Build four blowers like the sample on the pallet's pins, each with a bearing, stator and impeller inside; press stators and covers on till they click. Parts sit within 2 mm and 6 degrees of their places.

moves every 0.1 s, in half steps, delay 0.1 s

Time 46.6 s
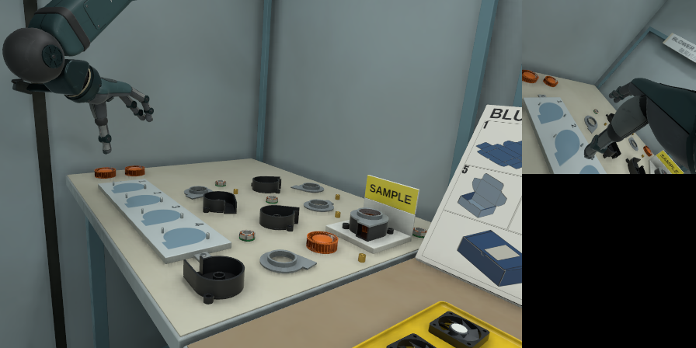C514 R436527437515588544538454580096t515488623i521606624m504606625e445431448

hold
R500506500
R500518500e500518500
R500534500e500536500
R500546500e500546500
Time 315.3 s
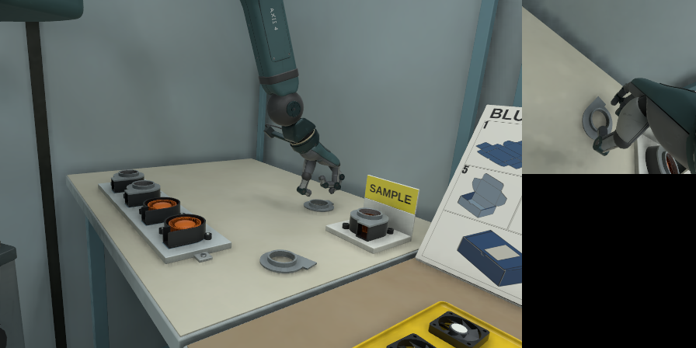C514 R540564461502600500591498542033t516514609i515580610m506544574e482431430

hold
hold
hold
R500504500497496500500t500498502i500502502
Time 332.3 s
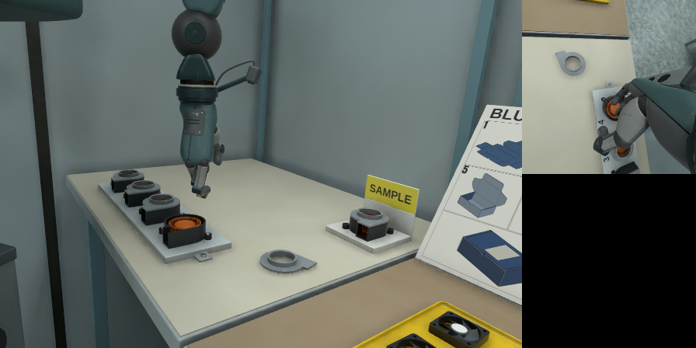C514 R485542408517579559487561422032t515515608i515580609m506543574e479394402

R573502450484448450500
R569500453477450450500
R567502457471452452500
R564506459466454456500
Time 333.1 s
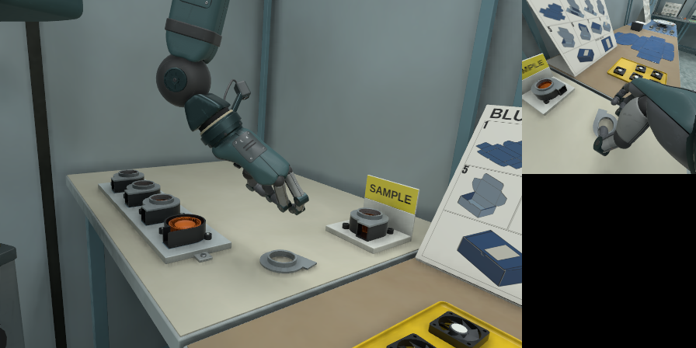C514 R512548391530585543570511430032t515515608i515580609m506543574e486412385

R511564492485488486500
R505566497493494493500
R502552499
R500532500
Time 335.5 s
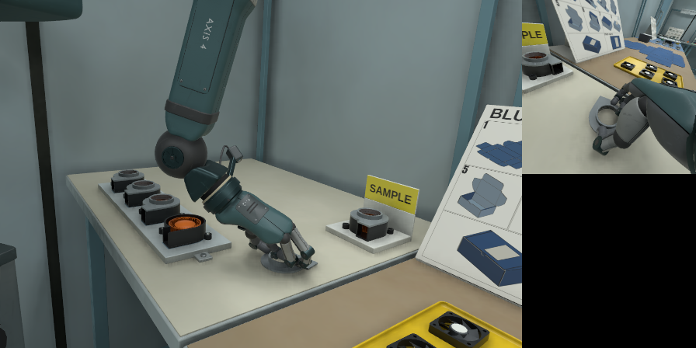C514 R515569389533587537576498435031t517516608i516578609m506543574e489438384

Rt500505499i500501500
R499502498495496503500
R500502500489488508500t499503500
R503500500479478512500t499500500i500497499m500500499
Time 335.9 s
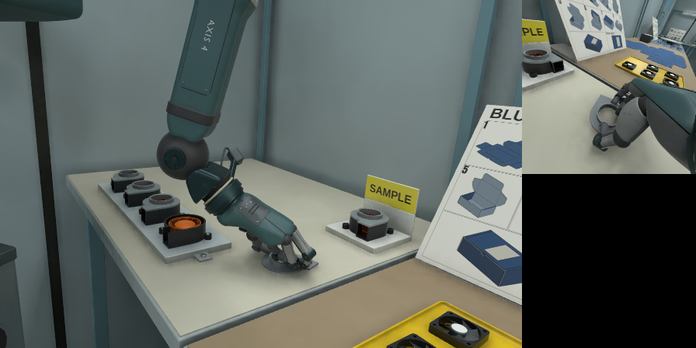C514 R515570389531588536578498437026t518520606i516578608m506543574e489439384

R503500500471466518500i500496499m500500497
R501500502465458520500
R501500502461452518500t498501500m500500497
R501500502461448514500i500498500m500500497
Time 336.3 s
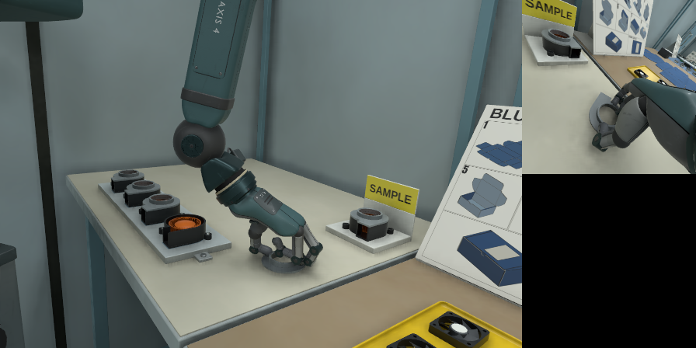C514 R515570388511597520592497460027t518519606i516576607m506543571e489433385

R501500502460448509500
R501500502462448505500
R502500503461448501500
R501500504462448498500
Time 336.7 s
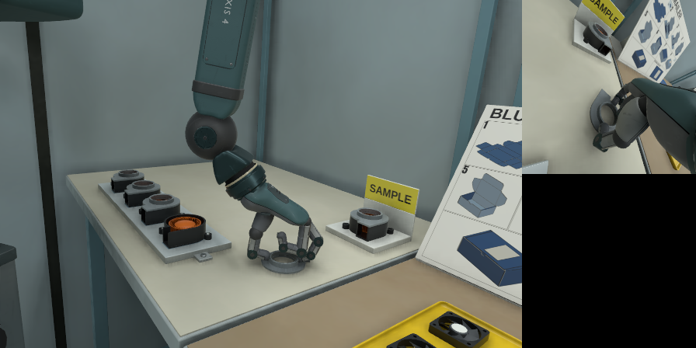C514 R515570387503600493600497500026t517519606i516576607m506543568e489430387

R501500504462452495500
R500500503468460493500
R498500501474468491500
R498502501483478493500
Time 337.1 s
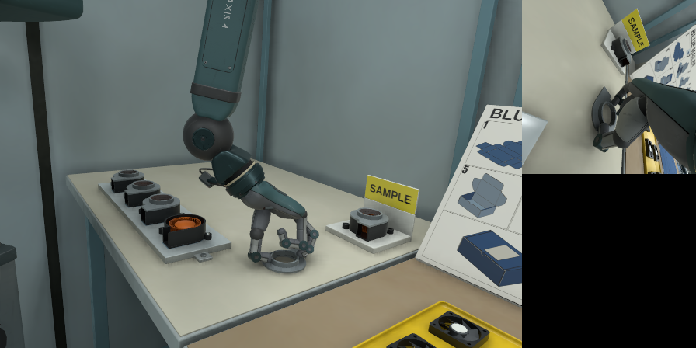C514 R515570387513594469594498534026t516519606i516576607m506543568e489431389

R498502501489488495500
hold
hold
R500502500500500500500
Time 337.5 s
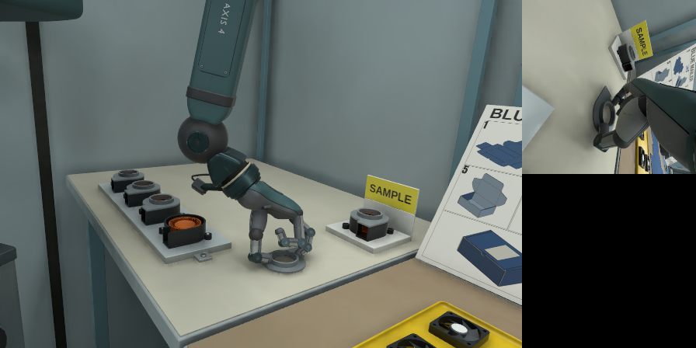C514 R515570387518591464591498542026t516519606i516576607m506543568e489433390

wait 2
R500500500i500499500
R500498500t500501500i500499500
Rt499498501i500502501
R500498500t499497501i499503502
R500490500
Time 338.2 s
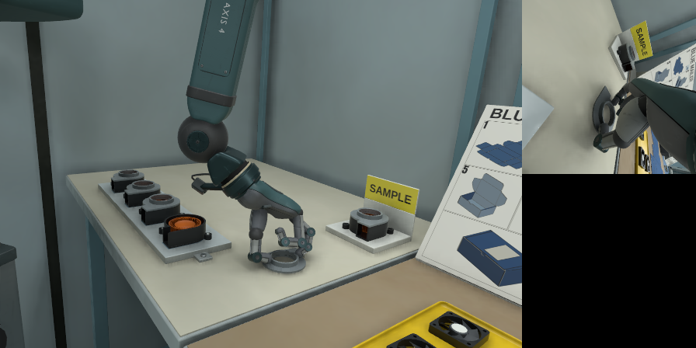C514 R515569387518591464591498541028t516518607i516578608m506543568e489432390

R500482500
R500486500506506501500t500498501m500500502
R500492500512514503500m500500504
R502496499519520506500m500500504
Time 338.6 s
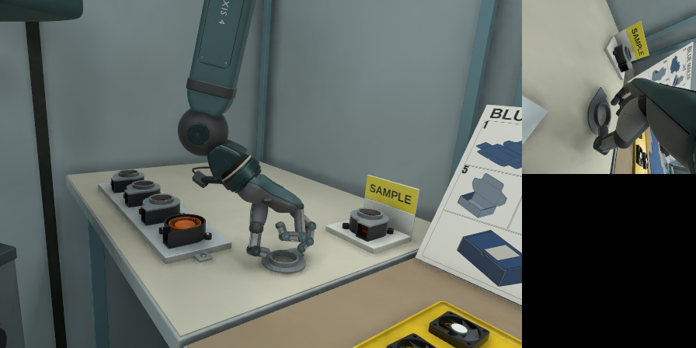C514 R515567387517593466592498538031t515515608i515580610m506543570e489430390

R500498497522526506500m500500503
R499500498522526506500m500500502
R499500498519522506500
R500498500512516503500
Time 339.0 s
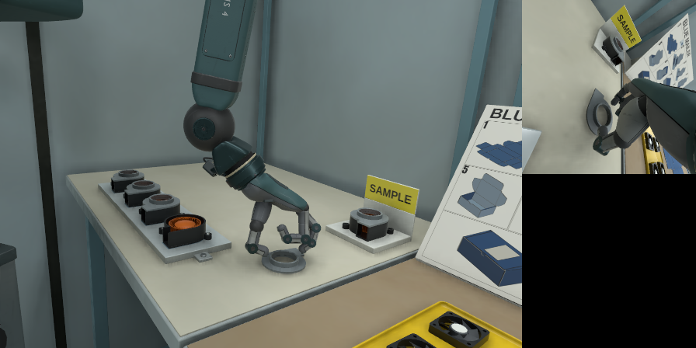C514 R515567387507597478598498520032t515515608i515580610m506543574e489427389

R500498500508510501500
hold
hold
hold
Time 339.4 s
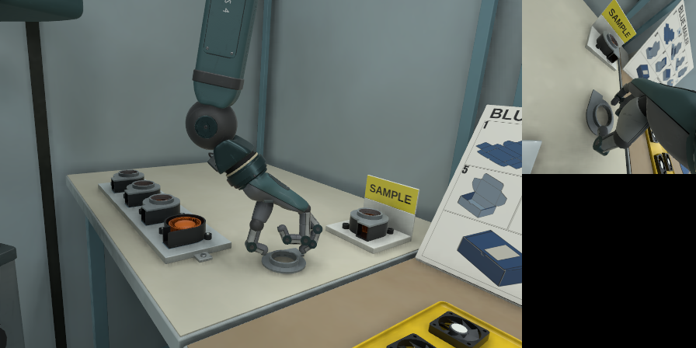C514 R515566387505598483599498514032t515515608i515580610m506543574e489427388

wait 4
R499500498
hold
hold
hold
R500498500497496500500t500498502i500502502
R501496502493490500500
R503498500492488499500t500498502
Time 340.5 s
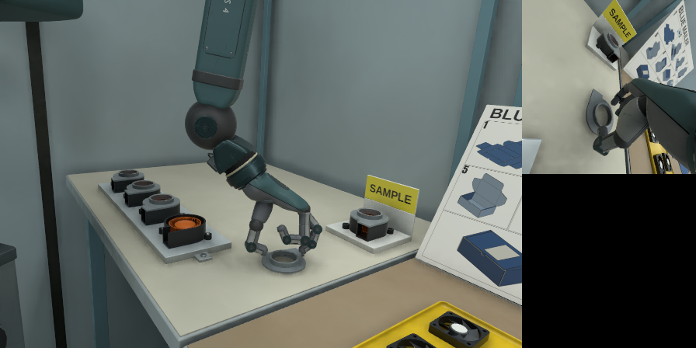C514 R515566387505598482599498515033t515514609i515580610m506543574e489426388

R503500500492490499500
R501506502494494499500
R500512500
R500514500
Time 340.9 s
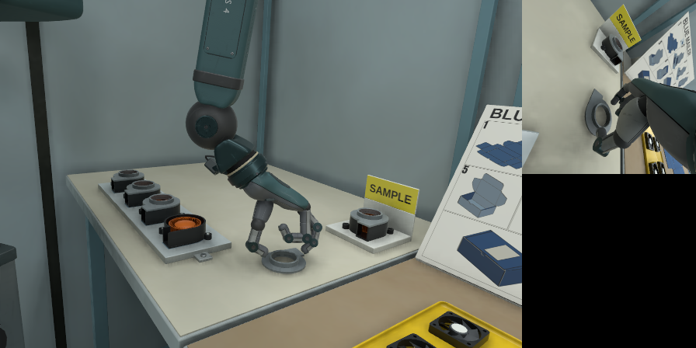C514 R515566387507597477597498522036t516512611i515582611m506543574e489427389

R500512500
hold
hold
hold
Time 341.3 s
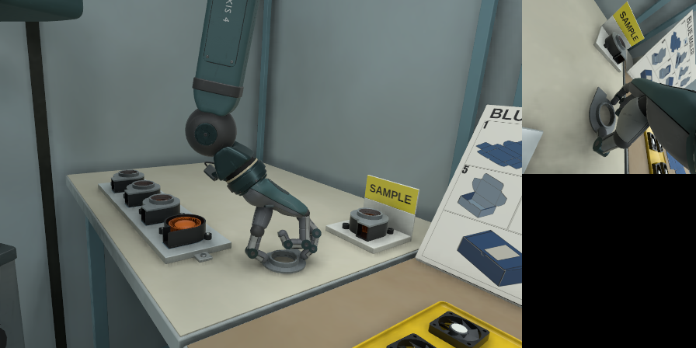C514 R515569387507597477597498522035t515512610i515582612m506543574e489429389

R500506500t501505496i501495496
R502510499
R502508499t501504497i501495497
R500504500t500505499i499502501
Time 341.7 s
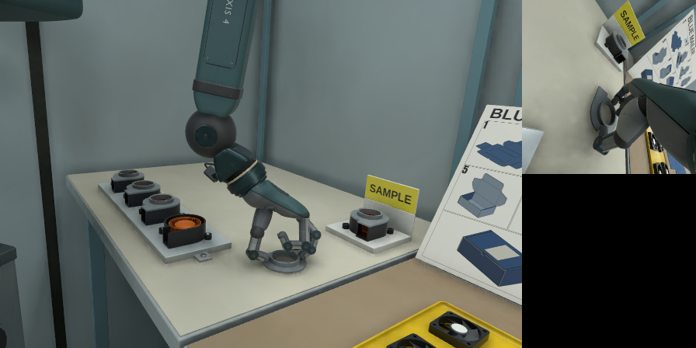C514 R515570387507597477597498522030t516516607i516578608m506543574e489430389

Rt500502500i500499500
Ri500498500m500500499
Rm500500497
hold
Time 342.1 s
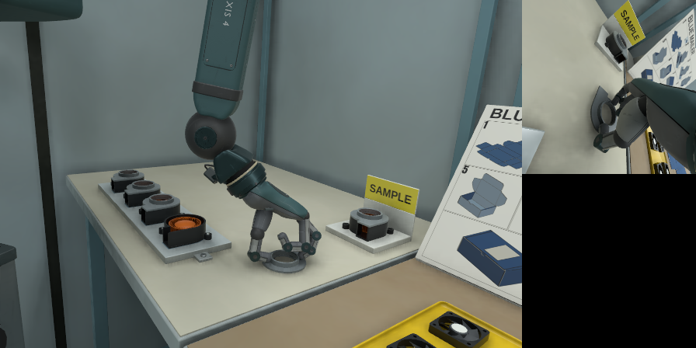C514 R515570387507597477597498522028t516518607i516578608m506543574e489430389

Rt500503499i500496499m500500497
Rt501505499i501494498m500500497
R500500500t501506499i501493498m500500497
R500484500m500500497
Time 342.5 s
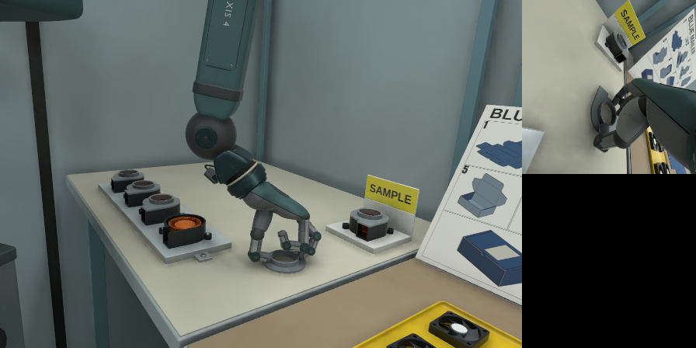C514 R515570387507597477597498522026t516519606i516576607m506543569e489431389

R500464500t500506499i501493499m500500497
R500436500m500500497
R500418500501502502500m500500497
R496426501508510504500
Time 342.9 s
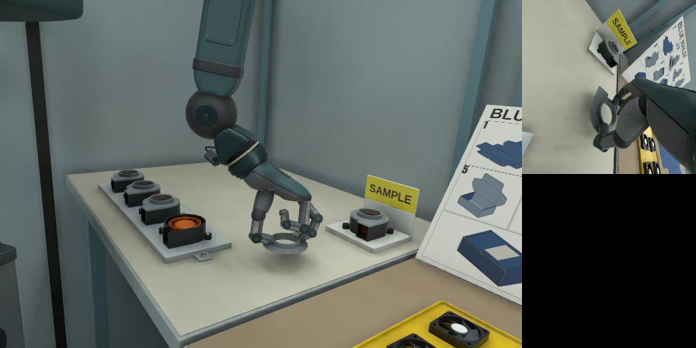C514 R515560387507597477597498522026t516519606i516576607m506543565e488423389

R488442501516520508500
R482446503526534516500m500501499
R476446505534546523500
R472460505536556526500
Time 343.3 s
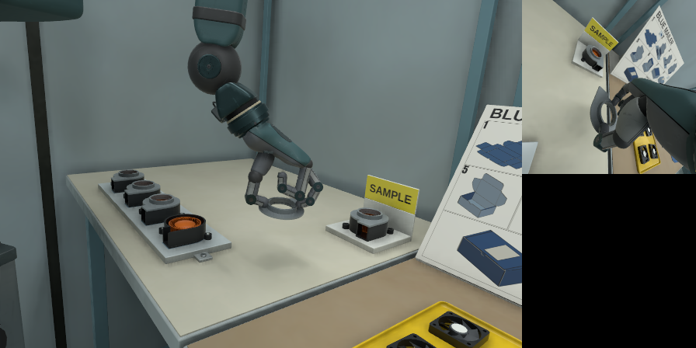C514 R512546388496600492600505503026t516519606i516576607m506544563e484406388

R472476505537562528500
R472492505533564528500
R472500505530566528500
R470502507527568527500
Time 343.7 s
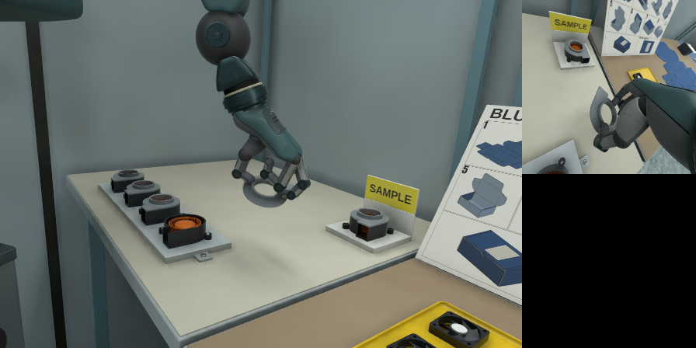C514 R505542391479595524588529462026t516519606i516576607m506544563e480397387

R467500506523570528500
R466502507519570530500
R466502507515570531500
R464502508511570532500
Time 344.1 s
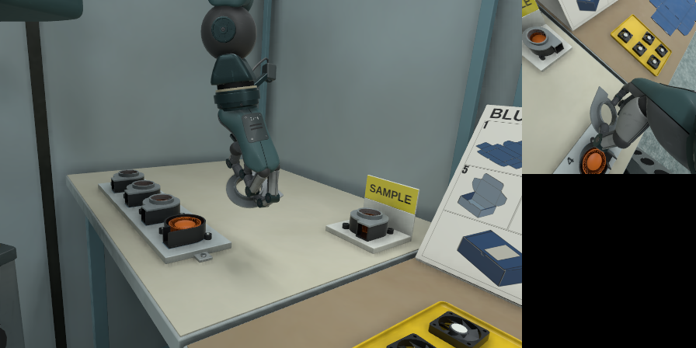C514 R497542394480584550549553431026t516519606i516576607m506544563e480395387

R464500511506570533500
R465500513502570533500
R463500514497570534500
R463500517490568534500
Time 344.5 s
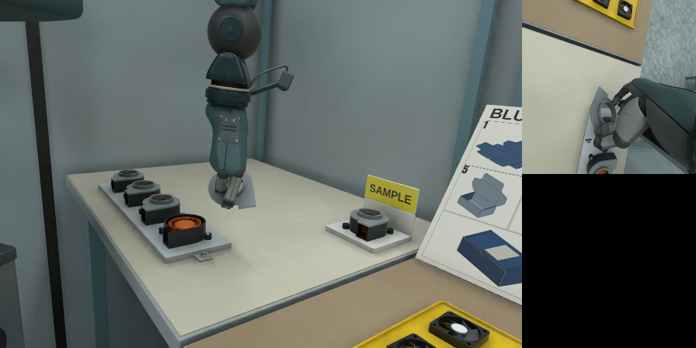C514 R490542396491579561493561421026t516519606i516576607m506544563e480395388

R461500518486566535500
R462500520480566537500
R462500520472564537500
R464506521467558536500
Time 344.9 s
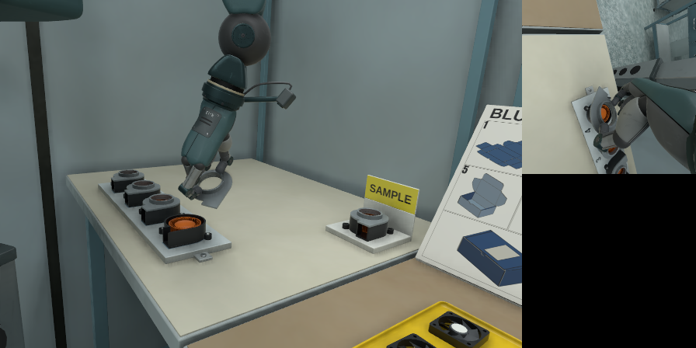C514 R482542400499585552441541431026t516519606i516576607m506544563e481397393

R465516520463552534500
R470532519463544527500
R474546516466534522500
R479548512474524516500
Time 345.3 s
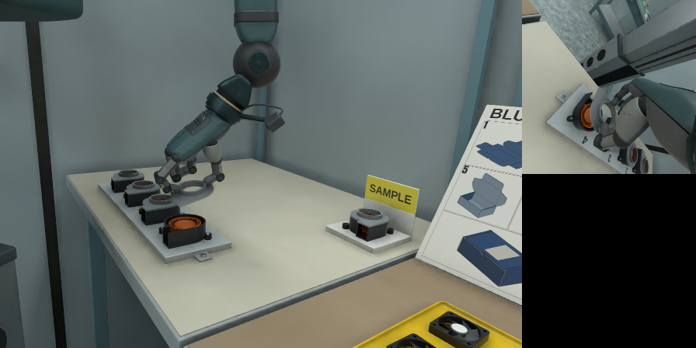C514 R474547403494596528413508452026t516519606i516575607m506544563e484405403

R483546507481516511500
R492538503489508505500
R498530501
R500516500
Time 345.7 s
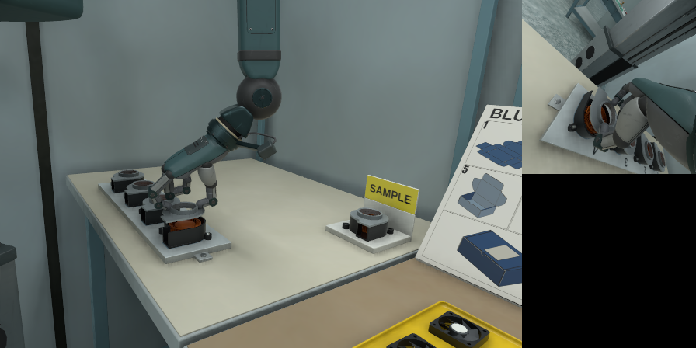C514 R471557404489598517408496461026t516519606i516575607m506544563e487418408

hold
hold
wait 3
R498502501502498499500
R498506501504496499500
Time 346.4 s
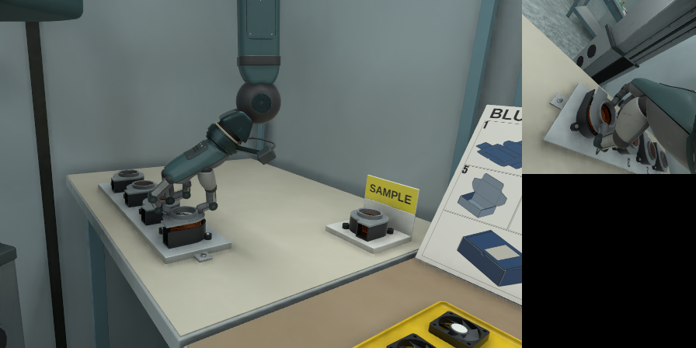C514 R471558404489598517408496461026t516519606i516575607m506544563e487420408

R498508501504494499500
R498508501504494499500
R498508501
R498506501
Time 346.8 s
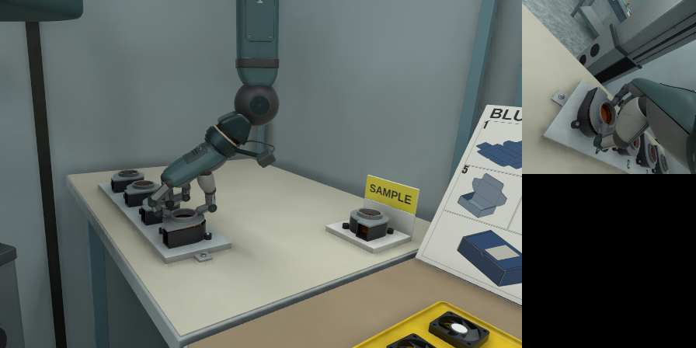C514 R471559405489597520410498457026t516519606i516575607m506544563e487421408

hold
R499504498
hold
hold
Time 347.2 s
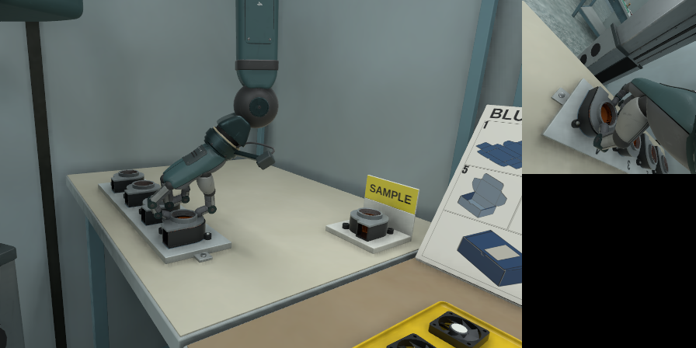C514 R471560405489597520410498457026t516519606i516575607m506544563e487421408

R500502500
hold
R502502499499502498500
R502502499497504500500
hold
R502502499497502500500
